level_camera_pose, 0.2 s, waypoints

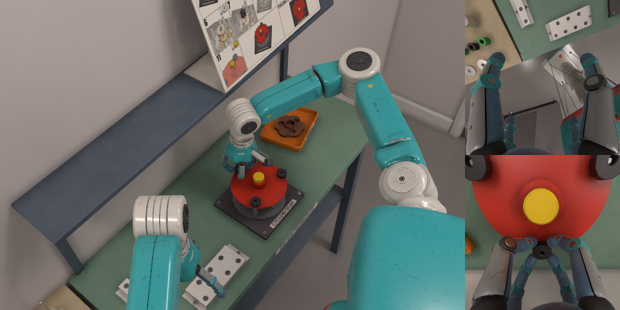R -34 1001 791, -8 99 7, -99 -8 -9, 25, tips 0 -19 123, 18 0 123, 0 19 124, -21 0 124. L -131 778 358, 0 100 0, 27 0 96, 126, tips 0 73 123, 73 0 123, 0 -73 123, -73 0 123. Camera 1100, -4 77 64, 100 5 0
R491750448492599507401492491025t500500500i500500500m500500500r500500500 L467694340500600500527500596126t500500500i500500500m500500500r500500500

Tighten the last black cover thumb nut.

R492750448492599506402491515010t500503500i496500498m500496498r505500498
